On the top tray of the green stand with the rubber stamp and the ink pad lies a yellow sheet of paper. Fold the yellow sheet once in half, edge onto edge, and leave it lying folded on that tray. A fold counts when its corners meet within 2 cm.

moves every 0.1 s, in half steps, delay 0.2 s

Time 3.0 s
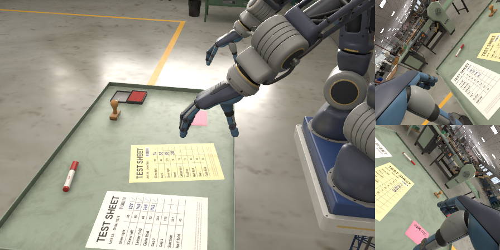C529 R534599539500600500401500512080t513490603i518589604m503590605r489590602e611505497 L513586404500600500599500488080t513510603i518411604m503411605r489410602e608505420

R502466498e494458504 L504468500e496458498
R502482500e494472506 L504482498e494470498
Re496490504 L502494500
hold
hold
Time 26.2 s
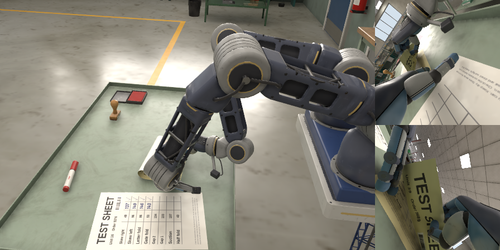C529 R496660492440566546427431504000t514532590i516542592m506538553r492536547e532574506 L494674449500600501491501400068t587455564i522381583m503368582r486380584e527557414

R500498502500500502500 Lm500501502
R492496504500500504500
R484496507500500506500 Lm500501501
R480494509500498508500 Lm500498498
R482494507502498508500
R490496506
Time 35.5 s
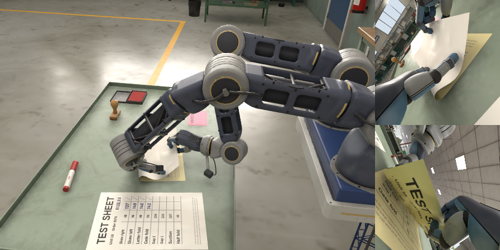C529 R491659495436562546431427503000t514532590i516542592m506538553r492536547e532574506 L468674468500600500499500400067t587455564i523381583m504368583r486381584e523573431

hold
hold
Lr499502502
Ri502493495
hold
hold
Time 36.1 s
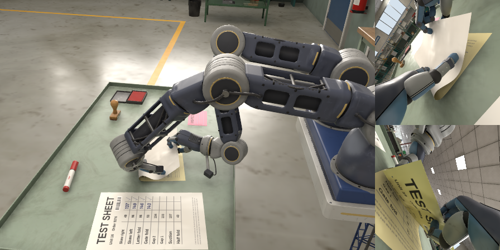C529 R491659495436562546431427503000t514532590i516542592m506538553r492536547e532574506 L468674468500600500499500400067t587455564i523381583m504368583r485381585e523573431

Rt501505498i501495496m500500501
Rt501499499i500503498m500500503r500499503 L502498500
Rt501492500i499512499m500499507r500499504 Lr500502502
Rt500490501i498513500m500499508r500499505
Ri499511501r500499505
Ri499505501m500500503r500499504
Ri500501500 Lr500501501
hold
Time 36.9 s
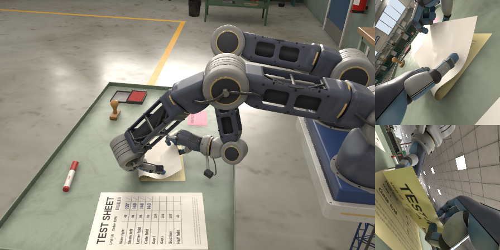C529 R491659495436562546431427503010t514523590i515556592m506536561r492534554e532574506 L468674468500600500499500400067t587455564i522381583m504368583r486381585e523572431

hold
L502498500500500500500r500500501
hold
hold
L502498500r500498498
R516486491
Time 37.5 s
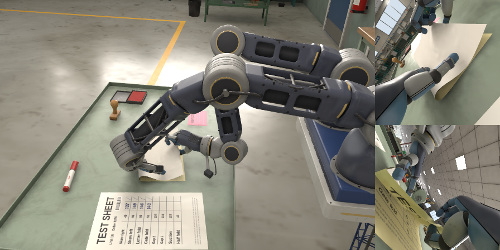C529 R491659495436562546431427503011t514523590i514556591m506537562r492534555e532574506 L468674468500600500499500400067t587455564i522381584m504368583r486381585e523572431

R531470479
R527456481498504492500 Lr500498498
R510450492495506484500
R492462506491502476500
R477482515489494472500 Lr500499498
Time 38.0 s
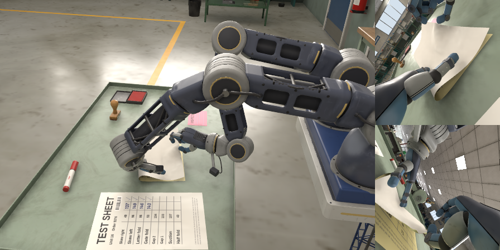C529 R496652491439565546429430505011t514523590i514556591m506537562r492534555e534565506 L468674468500600500499500400067t587455564i522381584m504368583r486378582e523572431

R469500517487488471500e530446545
R465510515487482471500e528458545
R465514513487480469500e528464543 Lr500498498
R465514513487480469500e525470535 Lr500498498
R465516513487480471500
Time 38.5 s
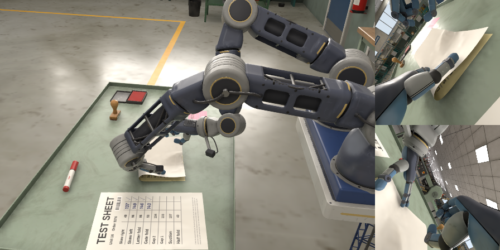C529 R489651495455583534413451504011t514523590i514556591m506537562r492534555e542551516 L468674468500600500499500400067t587455564i522381584m504368583r486379584e523572431

R465516513487478471500 Lr500499498
R465518513487478469500
R465518513487480469500 Lr500498498
R465518513485480471500 Lr500498498
R465518513485480471500
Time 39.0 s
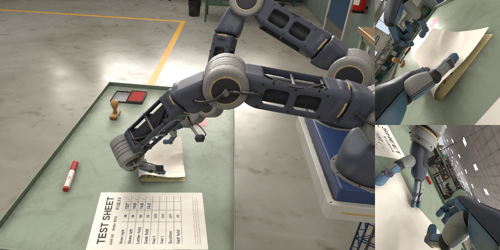C529 R480657498475595517403476491011t514523590i514556591m506537562r492534555e546547523 L468674468500600500499500400067t587455564i522381584m504368583r486379583e523572431

R467518513487480471500 Lr499499498
R470516509489482474500 Lr500500499
R478518507491486480500 Lr500501501
R488520505495490488500 Lr500504504
R496526502496496494500 Lr500503504
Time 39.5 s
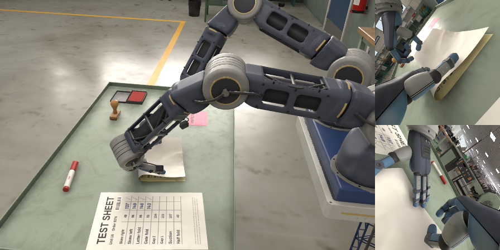C529 R471662501497600503403498476011t514523590i514556591m506537562r492534555e544552524 L468674468500600500499500400067t587455564i522381584m504368583r485377580e523572431

R500530500
R500532500500500500500 Lr500501501
R502532500
R502522502 L502498494
R502506508 L505498486
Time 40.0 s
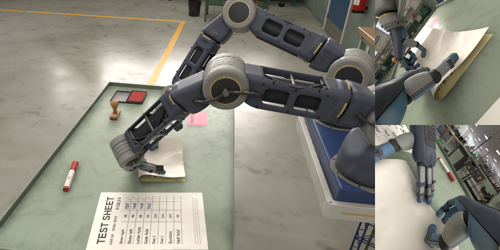C529 R470670501502600500404502472011t514523590i514556591m506537562r492534555e542560525 L468674468500600500499500400067t587455564i522381584m504368583r486381585e523572431

R501500516 L505498474
R501500522 L507498466
R499498528 L508498458
R499498532 L508498454
R499498532i499501501 L508498454
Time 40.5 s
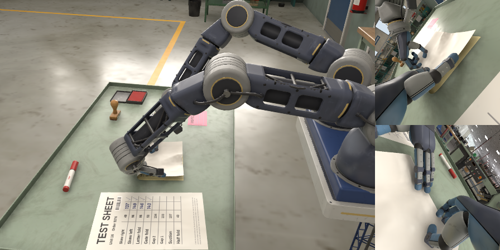C529 R470672505502600500404502473011t514523590i515556591m506537562r492534555e543561528 L469674463500600500499500400067t587455564i522381584m504368583r486381584e523571426

R499498532 L508498452
R499500530 L510498454
R501500530 L510498456
R501500524 L508498464
R501498518 L505498474
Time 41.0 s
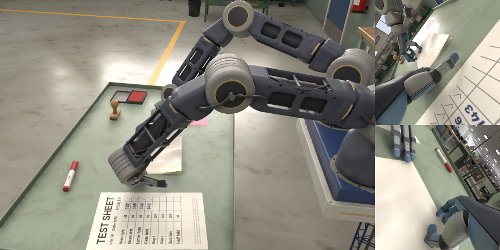C529 R469672513502600501404502473011t514523590i514556591m506537562r492534555e545563533 L470674451500600500499500400067t587455564i522382584m504368583r485381585e523569419

R502492510 L505492484
R502484504 L502484494
R500484500 L502484500
hold
hold
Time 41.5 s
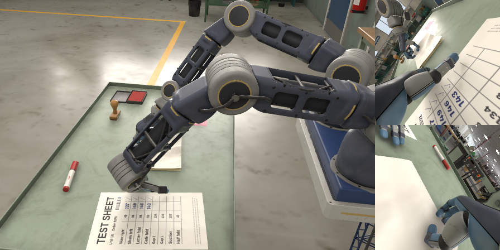C529 R469670517502600501404502472011t514523590i514557592m506537562r492534555e546562534 L471672446500600500499500400067t587455564i522382584m504368583r485381585e524567417

hold
L509490524
L516484551500498500500e505478530
L517484577500496500500e504478544
L514490585e504486548
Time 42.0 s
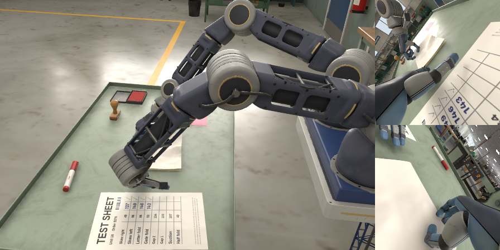C529 R469670517502600501404502473011t514523590i514557592m506537562r492534555e546562534 L472670451500600500499500400067t587455564i522382584m504368583r485381585e524564419

L511500573e500500540
L508510548e499510526
L503520526e495522514
R502500500 L501526514e494528508
R502506502 L502518506e498516504
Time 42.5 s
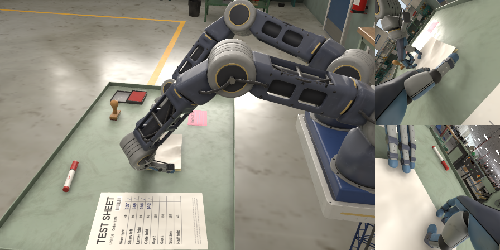C529 R469670516502600501404502472011t514523590i514557592m506537562r492534555e546562534 L475672466500600500501500400067t587455564i522382584m504368583r485381585e524565428

R500512504500502500500
R500510510
R501504514
R503500524
R501500530
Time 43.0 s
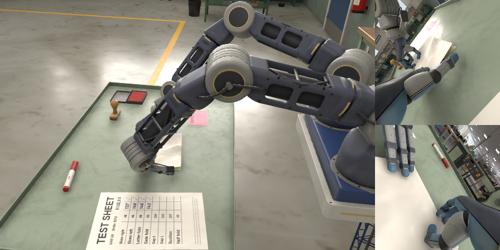C529 R469672518502600500404502473011t514523590i514556591m506537562r492534555e546564535 L475674468500600500501500400067t587455564i522381583m504368583r485380584e524567428

R500498536
R502498538
R503500534
R501500532
R501498528
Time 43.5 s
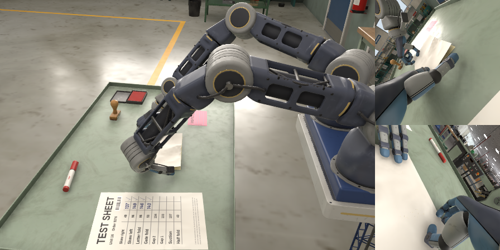C529 R469672527502600500404502473011t514523590i514556591m506537562r492534555e548566540 L475674467500600500501500400067t587455564i522381583m504368583r485380583e524567428

R501498522
R501490512
R502482504
R502484500
R502492498
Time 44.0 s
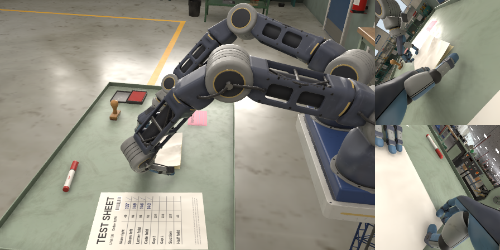C529 R469670532502600501404502473011t514523590i514557592m506537562r492534555e550566542 L475674467500600500501500400067t587455564i522381583m504368583r485380583e524567428

hold
hold
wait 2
R502474500t499490500i499511499 L502478498
R506450504t499486503i499516503 L506456494
R521430519i499513503 L517436481
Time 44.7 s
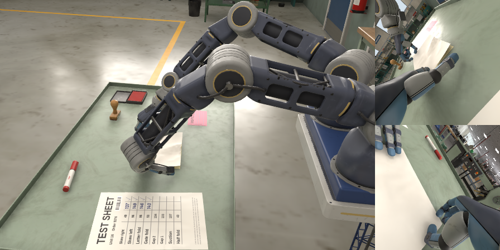C529 R469666532502600501404502473019t514517591i514562592m506537562r492534555e550564542 L475672467500600500501500400067t587455564i522382584m504368583r485381584e524566428

R539424532t499492502 L530430465
R546420540 L536428456
R546426538 L538432454
R539440534 L534446461
R529456523 L525460473e520462491
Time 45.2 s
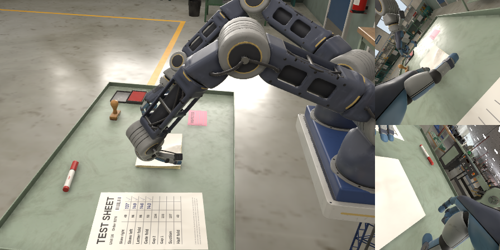C529 R478649539501600501404502473034t513507593i513572595m506537562r492534555e562547546 L482656458500600500501500400067t587455564i522382584m504368583r485381585e531547422

R515476513 L513478487
hold
hold
hold
hold
hold
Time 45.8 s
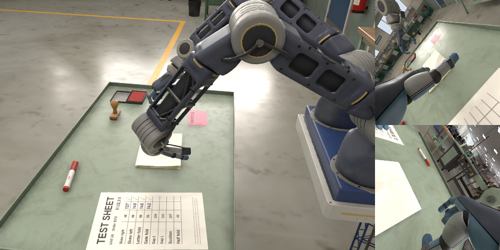C529 R482643543502600501404502473035t513507593i513572595m506537562r492534555e566543547 L484651455500600500501500400067t587455564i522382584m504368583r485381585e533542420

hold
R502496498
hold
hold
R502498500
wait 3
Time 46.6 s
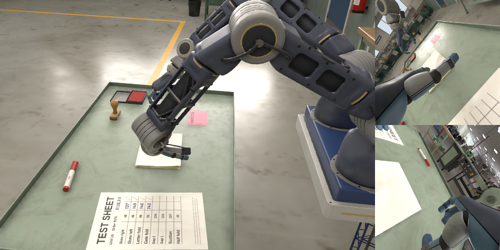C529 R482643543502600501404502473035t513507593i513572595m506537562r492534555e566543547 L484651455500600500501500400067t587455564i522382584m504368583r485381585e533542420

hold
hold
hold
hold
hold
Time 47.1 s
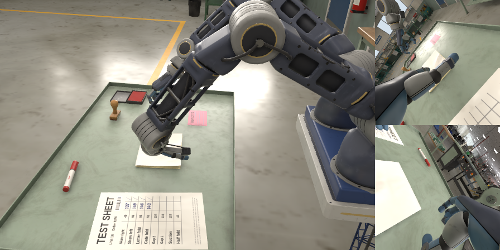C529 R482643543502600501404502473035t513507593i513572595m506537562r492534555e566543547 L484651455500600500501500400067t587455564i522382584m504368583r485381585e533542420

done
